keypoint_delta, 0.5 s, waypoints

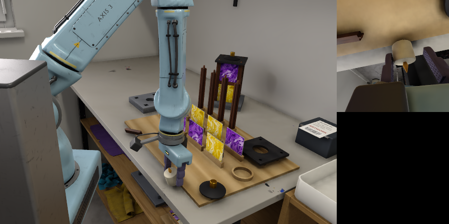R 17 470 652, -2 100 -4, 48 -2 -88, 54. Base. Camera 504, 1 42 91, 100 -3 0

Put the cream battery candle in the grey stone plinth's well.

R500500500510499481490500520 B500500500
